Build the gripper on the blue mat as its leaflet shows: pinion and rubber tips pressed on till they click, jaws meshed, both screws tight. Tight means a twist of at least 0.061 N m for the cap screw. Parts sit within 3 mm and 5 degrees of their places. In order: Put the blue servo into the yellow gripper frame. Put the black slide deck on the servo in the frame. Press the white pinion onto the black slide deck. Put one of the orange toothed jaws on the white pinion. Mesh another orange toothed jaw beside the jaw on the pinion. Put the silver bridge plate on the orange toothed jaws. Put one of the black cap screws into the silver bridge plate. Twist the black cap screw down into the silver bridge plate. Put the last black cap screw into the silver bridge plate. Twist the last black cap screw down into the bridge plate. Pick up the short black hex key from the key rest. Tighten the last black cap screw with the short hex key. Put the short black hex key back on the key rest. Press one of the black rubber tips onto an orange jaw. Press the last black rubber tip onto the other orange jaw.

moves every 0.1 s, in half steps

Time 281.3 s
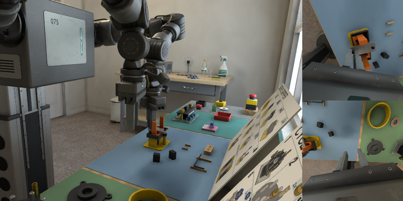C513 R489551393500600500481500402030e468456342 L503572452500600500552500414007e523473500

L498502499500614500500
L498502499500612500500
L500500500500612500500
L500500500500614500500e496484494
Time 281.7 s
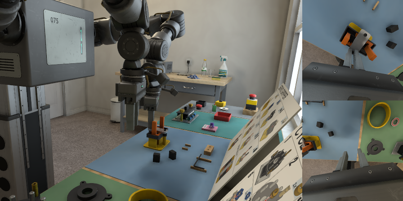C513 R489551393500600500481500402030e468456342 L503572451500600500479500402007e523470498

L500502500500614500500
L500502500500612500500
L500502500500612500500e497488492
L500502500500612500500
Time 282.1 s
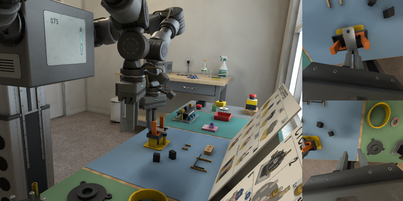C513 R489551393500600500481500402030e468456342 L503572451500600500418500442007e522467497

L500502500500614500500
L500502500500612500500e495486491
L500502500500612500500
L500502500500612500500
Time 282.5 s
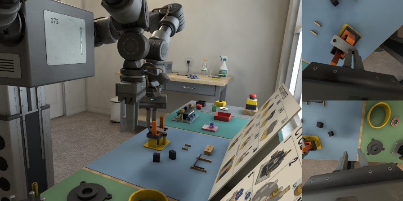C513 R489551393500600500481500402030e468456342 L503573451500600500401500513007e521464495

L500502500500614500500e495486491
L500502500500614500500e499498497
L500502500500612500500e503510503
L498502499500612500500
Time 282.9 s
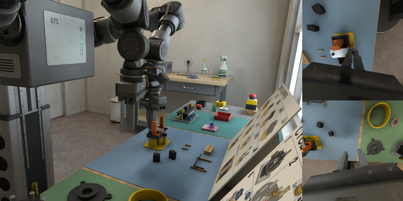C513 R489551393500600500481500402030e468456342 L502573452500600500437500577007e521463495

L498502499500614500500
L498502499500612500500
L498502499500592500500
L499502497500568500500
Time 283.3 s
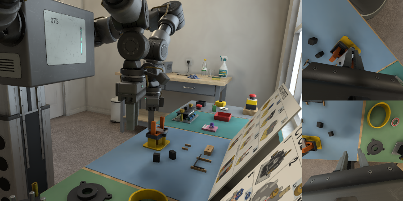C513 R489551393500600500481500402030e468456342 L502573452500600500502500600007e520462494

L501502498500540500500
Le496492494
hold
hold
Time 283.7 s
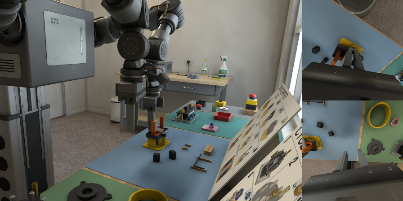C513 R489551393500600500481500402030e468456342 L502573452500600500520500598007e520461493

hold
hold
hold
hold
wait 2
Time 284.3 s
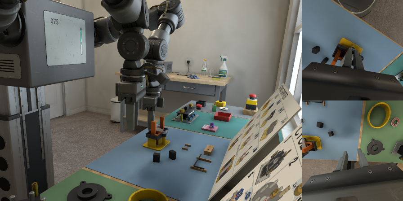C513 R489551393500600500481500402030e468456342 L502573452500600500520500598007e520461493

L500500500
L500498500500498500514
L500498500500498500509
hold
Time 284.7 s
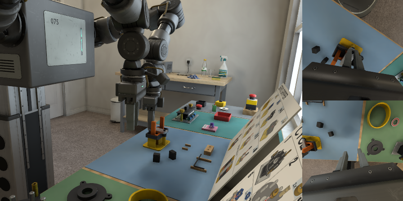C513 R489551393500600500481500402030e468456342 L502572452500600500519500598015e520461493

hold
hold
hold
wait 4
L500500500500480500500
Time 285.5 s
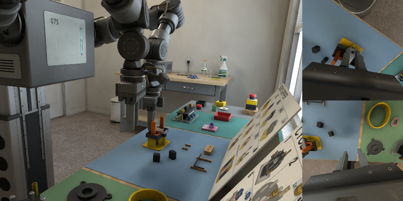C513 R489551393500600500481500402030e468456342 L502572452500600500519500598016e520461493

L500500500500456500500
L500500500500424500500
L500500500500402500500
L500500500500390500500
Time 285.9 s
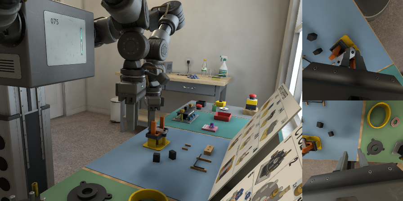C513 R489551393500600500481500402030e468456342 L502572451500600500476500597016e521463495

L500500500500386500500e505512509
L500500500500386500500
L500500500500386500500
L500500500500386500500
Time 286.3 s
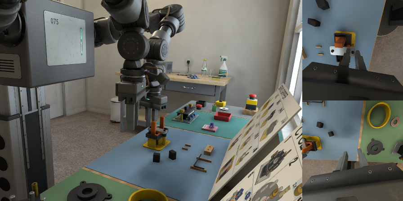C513 R489551393500600500481500402030e468456342 L502572451500600500416500554016e522466496

L500498500500388500500e502508505
L500500500500386500500
L500500500500386500500
L498500499500388500500
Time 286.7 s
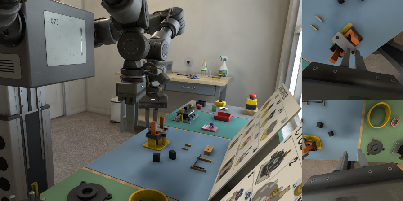C513 R489551393500600500481500402030e468456342 L502572451500600500402500482016e522468498

L500498500501386498500
L500498500501386498500e503510503
L500500500500388500500
L500500500500386500500
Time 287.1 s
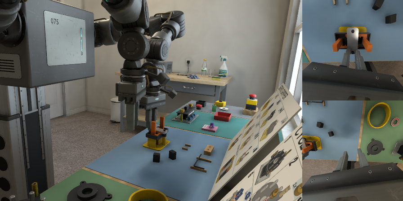C513 R489551393500600500481500402030e468456342 L503572451500600500440500420016e523471499

L500500500500386500500e502512505
L499500502500386500500
L499500502500386500500
L499502502500386500500
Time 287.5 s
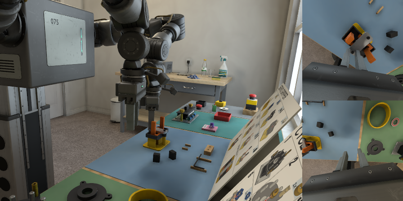C513 R489551393500600500481500402030e468456342 L503572452500600500521500402016e524474501

L502502501500386500500e500510500
L501500498500386500500
L500500500500388500500
L498500499500386500500
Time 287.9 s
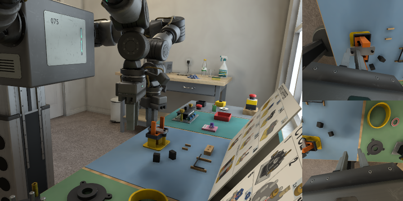C513 R489551393500600500481500402030e468456342 L503572452500600500577500436016e524476501

L498502499500388500500
L498500499500386500500e500512500
L498500499500388500500e502500501
L500498500500386500500e497484492
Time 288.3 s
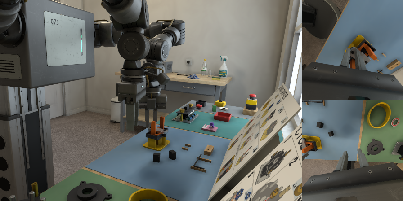C513 R489551393500600500481500402030e468456342 L502572452500600500600500505016e524478502

L500500500500390500500
L500500500500408500500
L499498502499430502500e500502504
L499498502499460502500
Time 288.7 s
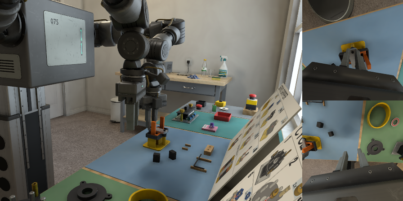C513 R489551393500600500481500402030e468456342 L503572452500600500578500562016e524477502

hold
hold
hold
hold
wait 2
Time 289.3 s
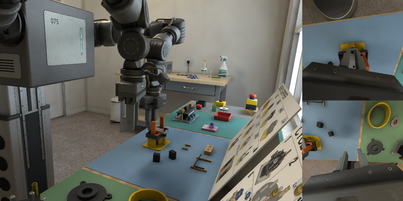C513 R489551393500600500481500402030e468456342 L502572452500600500573500568016e524477502

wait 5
L500500500500500500484
hold
hold
hold
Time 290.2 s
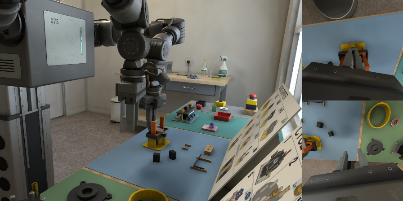C513 R489551393500600500481500402030e468456342 L502572452500600500573500568007e524477502

hold
hold
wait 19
L500504500
L500506500
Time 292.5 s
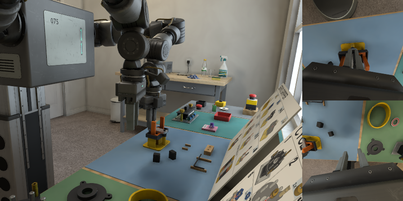C513 R489551393500600500481500402030e468456342 L502572452500600500573500568006e524477502

L500510500
L500512500500502500500
L502512501500512500500
L502512501500524500500
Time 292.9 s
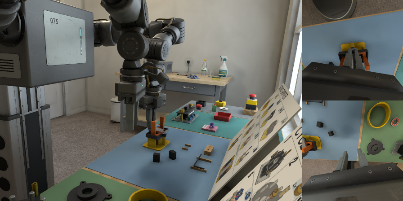C513 R489551393500600500481500402030e468456342 L502572452500600500576500564006e524477502

L501512498500536500500
L501512498500542500500
L501512498500532500500
L501512498500516500500
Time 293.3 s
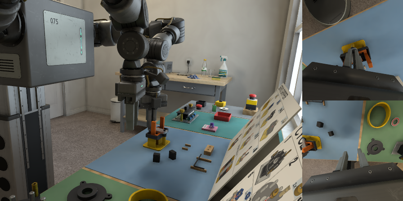C513 R489551393500600500481500402030e468456342 L502572452500600500589500546006e524476501

hold
hold
hold
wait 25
L500512500500504500500
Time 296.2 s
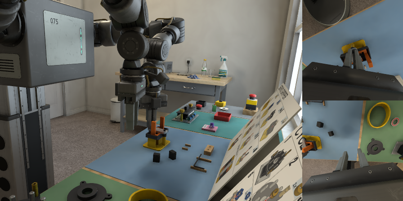C513 R489551393500600500481500402030e468456342 L502572452500600500589500545006e524476501

L500512500500510500500
L501512498500528500500
L503512499500546500500
L503512499500574500500e500494496
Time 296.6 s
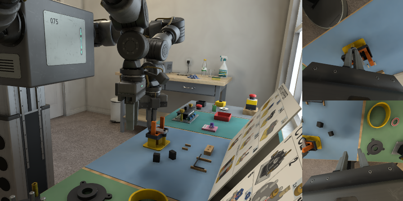C513 R489551393500600500481500402030e468456342 L502572452500600500595500530006e524476501

L503512499500594500500
L502512501500608500500
L502512501500612500500
L502512501500612500500e496492490
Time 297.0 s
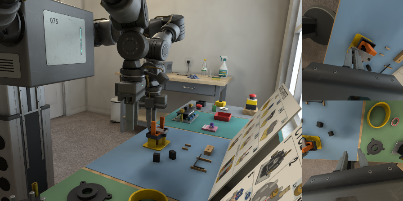C513 R489551393500600500481500402030e468456342 L503572451500600500594500465006e524474501

L502512501502612501500
L502512501500612500500
L502512501500612500500
L502512501500614500500e496494488
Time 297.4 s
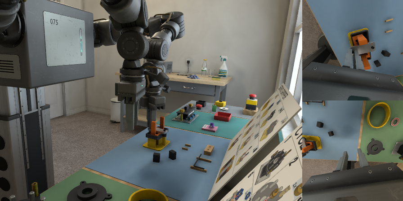C513 R489551393500600500481500402030e468456342 L503572451500600500546500411006e523471500

L502512501500614500500e495490485
L502514501500612500500
L500512500500608500500
L500512500500592500500
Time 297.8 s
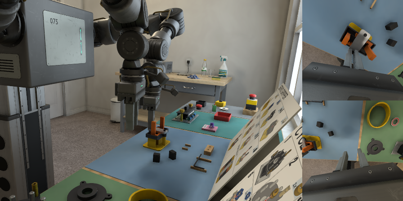C513 R489551393500600500481500402030e468456342 L503572451500600500475500403006e522468498

L500512500500568500500
L500512500500540500500
hold
hold
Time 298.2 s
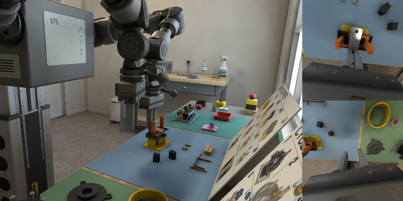C513 R489551393500600500481500402030e468456342 L503572451500600500446500416006e522467497

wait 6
L498508499
L498506499
L498502499
L498500499500500500515
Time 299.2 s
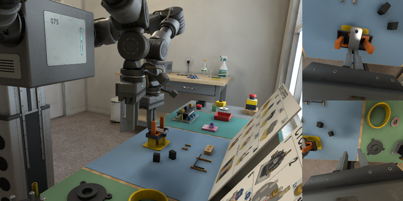C513 R489551393500600500481500402030e468456342 L503572451500600500445500416006e522467497

L501500498500500500512
L501498498
hold
hold
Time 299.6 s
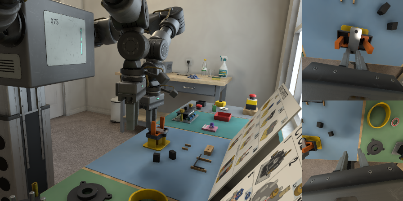C513 R489551393500600500481500402030e468456342 L503572451500600500445500416018e522467497

R500500500
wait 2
L502484501
L502464501e495464507
L504436500
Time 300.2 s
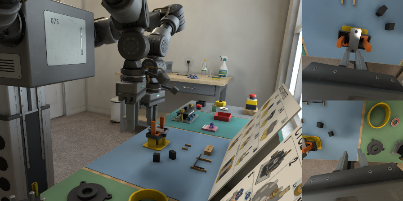C513 R489551393500600500481500402030e468456342 L503568451500600500446500416018e522464498

L507424499500502500500
L515436491500512500500
L522462483500524500500
L529486477502534501500
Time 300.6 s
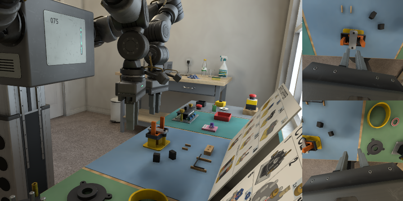C513 R489551393500600500481500402030e468456342 L506557449501600500437500422018e520455500

L534496475500538500500
L532502475500540500500
L532506475500540500500
L531506474500540500500
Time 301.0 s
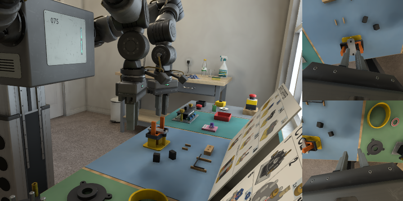C513 R489551393500600500481500402030e468456342 L512557444500600500419500441018e519455497

L533506473500538500500e493498475
L532506470500538500500
L532506470500540500500
L530504469498540499500
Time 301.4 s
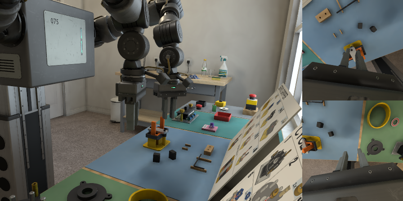C513 R489551393500600500481500402030e468456342 L519558438500600500407500465018e517455491

L529504471498540499500
L530504469500540500500
L532504470500540500500
L532504470500538500500
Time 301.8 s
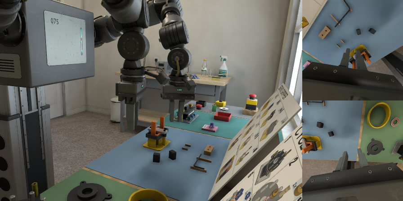C513 R489551393500600500481500402030e468456342 L525559433500600500400500490018e516456486

L532504470498538499500
L534504471498540499500
L534504471501540498500e493516471
L533504473501538498500e495522472
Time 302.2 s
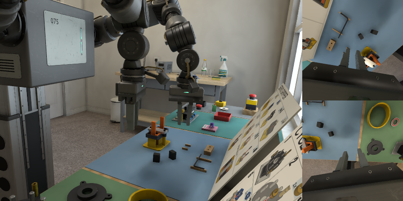C513 R489551393500600500481500402030e468456342 L531560427500600500401500517018e514458480

L529504471500538500500e494522474
L531508474500540500500e494524474
L530514476500538500500e495532472
L529532477500528500500e498552473
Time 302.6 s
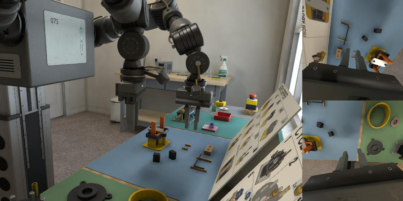C513 R489551393500600500481500402030e468456342 L537562422500600500409500541018e513463474

L527552477500518500500e498572469
L525574476e497588466
L521584476e487592460
L516568483499500497500e488572471
